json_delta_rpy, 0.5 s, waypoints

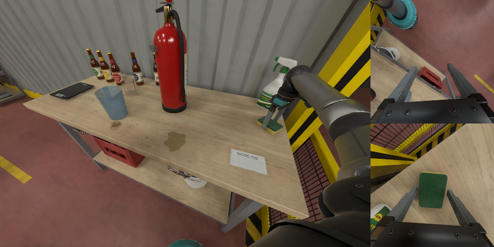R 349 -579 30, 0 0 -100, -12 99 0, 80. L 419 350 240, 0 0 -100, 0 100 0, 80. Camera 88 -32 425, 69 -28 -67, -38 -93 0

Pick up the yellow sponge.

{"right": {"position": {"x": 0.0, "y": 0.1, "z": -8.9}, "rotation": {"roll": -0.3, "pitch": -0.9, "yaw": -0.1}}, "left": {"position": {"x": 0.0, "y": 0.1, "z": -0.1}}}
